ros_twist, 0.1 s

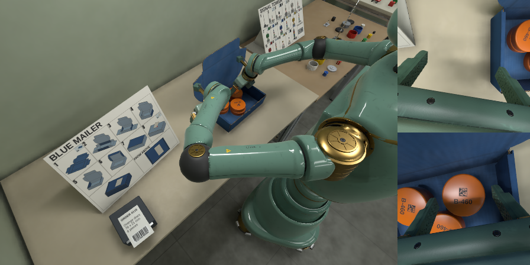R 544 -58 71, 35 0 -94, 1 -100 0, 86. L 497 220 134, 33 -9 -94, -26 -97 0, 110. Base. Camera 108 635 868, 39 -39 -83, -69 -72 1

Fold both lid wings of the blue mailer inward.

right_twist: {linear: {x: -0.028, y: -0.107, z: 0.107}, angular: {x: 0.01, y: -0.01, z: 0.10}}
right_gripper: {position: 0.110}
left_twist: {linear: {x: 0.000, y: 0.000, z: 0.000}, angular: {x: 0.00, y: 0.00, z: 0.00}}
left_gripper: {position: 0.110}
cmd_vel: {linear: {x: 0.000, y: 0.000}, angular: {z: 0.00}}
